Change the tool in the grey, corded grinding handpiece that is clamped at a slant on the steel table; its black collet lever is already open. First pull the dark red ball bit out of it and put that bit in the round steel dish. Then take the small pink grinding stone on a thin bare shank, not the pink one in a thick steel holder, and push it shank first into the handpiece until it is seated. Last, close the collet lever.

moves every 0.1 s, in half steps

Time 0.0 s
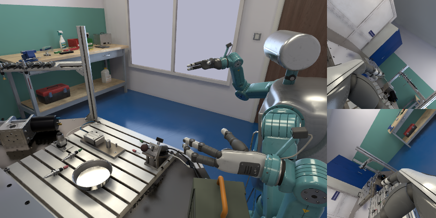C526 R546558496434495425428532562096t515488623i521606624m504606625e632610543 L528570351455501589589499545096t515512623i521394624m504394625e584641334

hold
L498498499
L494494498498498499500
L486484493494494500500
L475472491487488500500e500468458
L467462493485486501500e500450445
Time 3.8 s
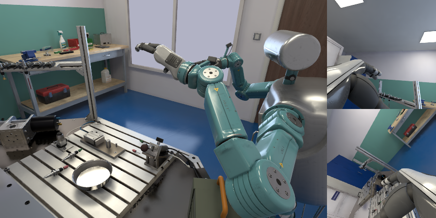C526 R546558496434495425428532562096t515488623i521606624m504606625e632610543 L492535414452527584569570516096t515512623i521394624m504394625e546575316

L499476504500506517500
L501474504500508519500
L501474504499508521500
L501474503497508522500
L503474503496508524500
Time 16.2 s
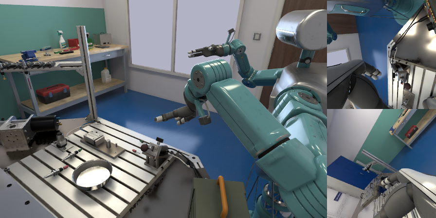C526 R546541496434495425428532562096t515488623i521606624m504606625e638588543 L507575382425561525442457431096t515512623i521394624m504394625e565564305

L506498508501502498500e490510503
Re498500499 L507498511503502499500e490510505
L508498513503502499500e489512507
Re498502499 L510496514503502499500e487512506
L510496514501504498500e486512510
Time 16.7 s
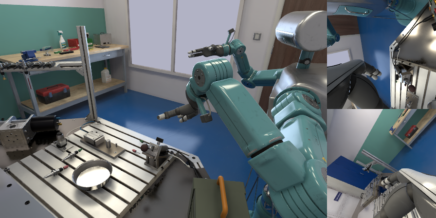C526 R546541496434495425428532562096t515488623i521606624m504606625e638589543 L509574385426562527440459431096t515512623i521394624m504394625e562567307

L510494514e483510511
L512494515500502500500e483508511
L512492515500502500500e483506511
L511490517500504500500e484504509
L513490517500504500500e481506512
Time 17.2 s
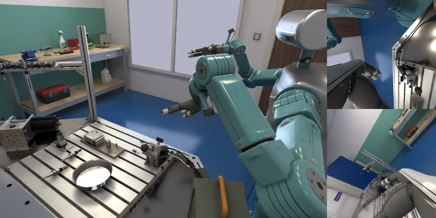C526 R546541496434495425428532562096t515488623i521606624m504606625e638589543 L512572389427562529438459433096t515512623i521394624m504394625e557569310

L514490515e480504514
L514488515497502501500e481498512
L514488513495502502500e482496510
L513486511496502505500e483496511
L512486508497502503500e486492510
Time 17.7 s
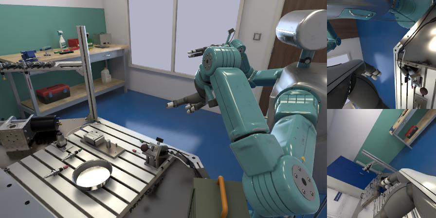C526 R546541496434495425428532562096t515488623i521606624m504606625e638589543 L515569393426561529438456435096t515512623i521394624m504394625e552569313

L513486507495500502500e487488508
L513486507494500504500e486486510
L511486504494498506500e486490510
L510486501494498506500e489488507
L511484500494496506500e492484504
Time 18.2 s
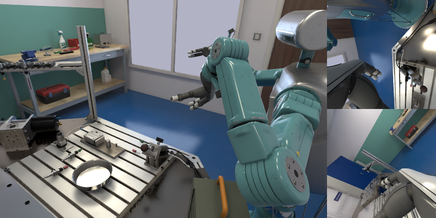C526 R546541496434495425428532562096t515488623i521606624m504606625e638589543 L518565394423559525441449437096t515512623i521394624m504394625e549566315

L510486497494496506500e494482506
L508486494494494506500e492490504
L508488494496494505500e497488501
L507488492496494505500e500486500
L507488492496494505500e498488499
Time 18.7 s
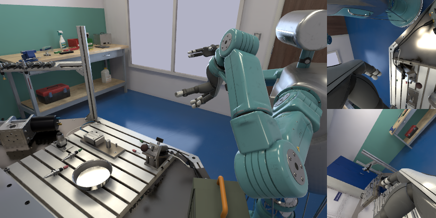C526 R546541496434495425428532562096t515488623i521606624m504606625e638589543 L520561392419556518447443437096t515512623i521394624m504394625e548562316

L505488491496494505500e498488499
L505490491496494505500e501488498
Re502498501 L505490491496494505500e503490499
L503492491496494505500e503492499
L503492491497494503500e505492498
